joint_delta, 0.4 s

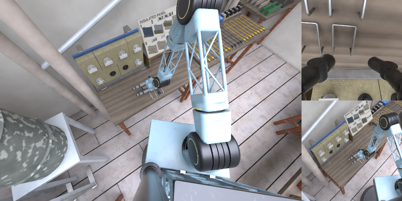R joints -15 57 12 127 -14 -34 -102, 572 324 81, 36 45 -82, -71 70 6, 53, tips 0 -39 176, 30 124 157, 0 37 178, -30 125 157. Torso joints 636. Base. Camera 0 212 1015, 41 6 -91, 14 -99 0

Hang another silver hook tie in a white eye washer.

R478516478492528474489501t500500500i500500500m500500500r500500500 T499 B500500500
